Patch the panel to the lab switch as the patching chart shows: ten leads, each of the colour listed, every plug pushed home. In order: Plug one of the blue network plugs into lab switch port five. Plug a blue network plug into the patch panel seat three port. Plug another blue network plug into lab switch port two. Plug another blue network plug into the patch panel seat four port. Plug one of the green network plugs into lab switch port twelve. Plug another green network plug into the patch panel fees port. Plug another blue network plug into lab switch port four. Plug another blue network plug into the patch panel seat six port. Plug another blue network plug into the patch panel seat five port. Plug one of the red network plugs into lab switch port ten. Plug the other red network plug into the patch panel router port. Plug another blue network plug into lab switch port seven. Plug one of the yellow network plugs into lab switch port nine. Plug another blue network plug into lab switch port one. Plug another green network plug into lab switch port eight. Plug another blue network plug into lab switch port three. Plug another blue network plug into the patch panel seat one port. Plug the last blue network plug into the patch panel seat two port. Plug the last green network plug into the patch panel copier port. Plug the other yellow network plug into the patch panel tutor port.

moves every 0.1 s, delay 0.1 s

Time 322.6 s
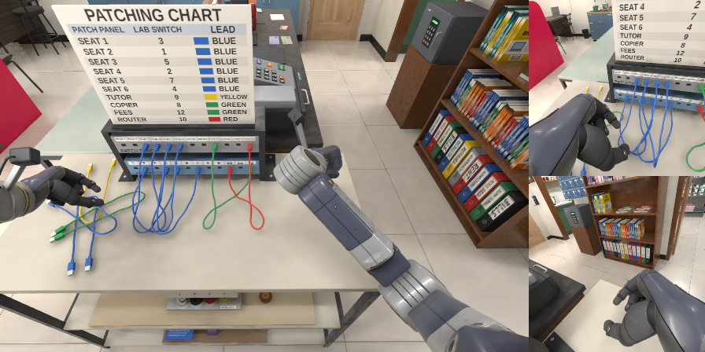C546 R534614376481571568596500527015t515525624i515568625m506543574r490540566l478539559e569616290 L411606337545585528554499416015t515474624i515431625m507457574r490460566l478461560e403617243 E500547

B503554499
B503557499
B503559500
B503561500
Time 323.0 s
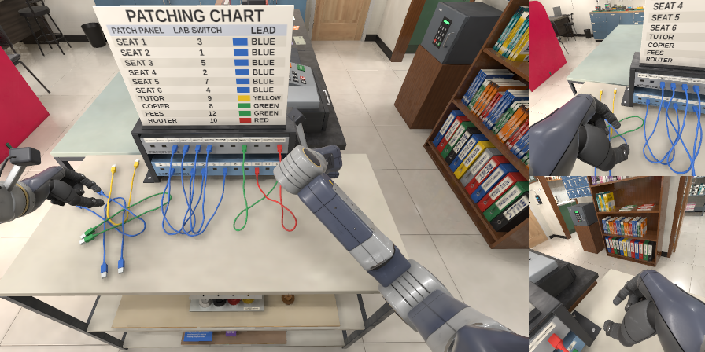C546 R534614376481571568596500527015t515525624i515568625m506543574r490540566l478539559e569616290 L411606337545585528554499416015t515474624i515431625m507457574r490460566l478461560e403617243 E500547

B504563500
B504565500
B503567500
B503568500
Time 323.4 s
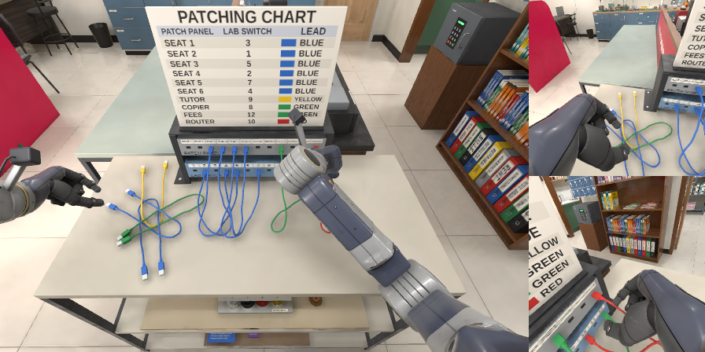C546 R534614376481571568596500527015t515525624i515568625m506543574r490540566l478539559e565616290 L411606337545585528554499416015t515474624i515431625m507457574r490460566l478461560e400617243 E500547

B504568500
B504568500
B504568500
R501500499 B504568500
